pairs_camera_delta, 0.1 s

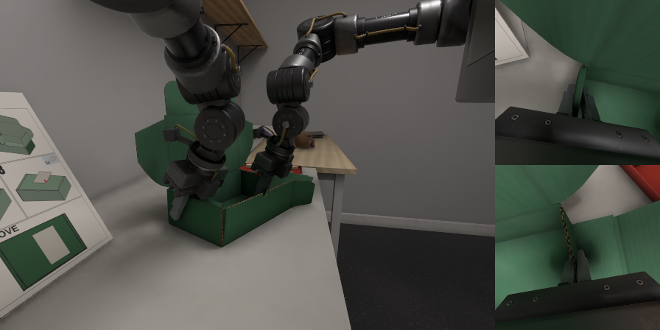R 33 73 715, -32 84 44, 62 -17 77, 2. L -135 94 550, -44 78 46, 62 -11 78, 15. Base. Camera 1052, 1 -97 -22

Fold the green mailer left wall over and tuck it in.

R: position x=-1 y=+1 z=+1 rotation rx=-0.1 ry=-0.1 rz=+0.0 grip=-2 | L: position x=+1 y=+5 z=+2 rotation rx=-0.5 ry=+0.1 rz=+0.4 grip=-4 | base forward=+0 left=+0 turn_left=+0.0
